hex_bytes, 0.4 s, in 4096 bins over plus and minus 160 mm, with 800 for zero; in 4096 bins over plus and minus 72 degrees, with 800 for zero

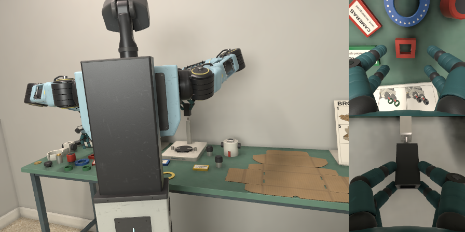R 56 233 1388, 20 79 58, -94 -1 34, 29, tips 19 -22 130, 19 24 131, -19 23 130, -19 -22 130. L -495 413 1318, 0 100 0, -89 0 46, 60, tips 19 38 131, 19 -38 131, -19 -38 131, -19 38 131. Base. Camera 1262, -1 20 98, 100 7 0

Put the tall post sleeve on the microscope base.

8CE7F291980E80D808DFC800800800800800800800800800800800800800800800800800800764800800800800800800800800800800800800800800800
